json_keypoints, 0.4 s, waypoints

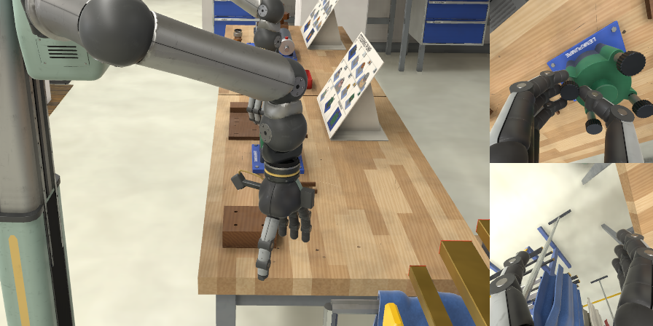R 477 -413 191, 1 2 -100, 43 90 3, 122, tips 0 -71 144, 23 69 147, 0 69 147, -23 69 147. L 469 367 147, 0 0 -100, 56 83 0, 22, tips 0 19 145, 23 -13 145, 0 -21 148, -23 -12 145. Base. Camera 416 -1407 806, 0 91 -41, 100 1 1
{"right": {"points": [475.8, -415.9, 311.1, 446.5, -477.1, 189.2, 507.6, -348.7, 193.0], "thumb": [0.0, -70.6, 144.4], "index": [23.0, 68.6, 146.7], "middle": [0.0, 69.3, 147.1], "ring": [-23.0, 68.7, 146.7]}, "left": {"points": [469.4, 367.3, 267.0, 481.2, 384.6, 147.0, 457.6, 349.5, 147.0], "thumb": [0.0, 18.6, 144.8], "index": [23.0, -12.6, 145.3], "middle": [0.0, -21.5, 147.6], "ring": [-23.0, -12.2, 145.3]}, "base": [0.0, 0.0, 0.000]}

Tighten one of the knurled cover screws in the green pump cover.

{"right": {"points": [475.8, -415.4, 311.2, 446.5, -476.7, 189.3, 507.6, -348.2, 193.2], "thumb": [0.0, -70.5, 144.5], "index": [23.0, 69.4, 147.1], "middle": [0.0, 69.3, 147.0], "ring": [-23.0, 68.6, 146.8]}, "left": {"points": [469.5, 367.8, 267.6, 476.7, 378.2, 147.6, 462.6, 357.1, 147.6], "thumb": [0.0, -11.7, 127.7], "index": [23.0, 0.4, 140.0], "middle": [0.0, 4.7, 136.5], "ring": [-23.0, 0.2, 139.2]}, "base": [-0.1, -0.1, 0.000]}
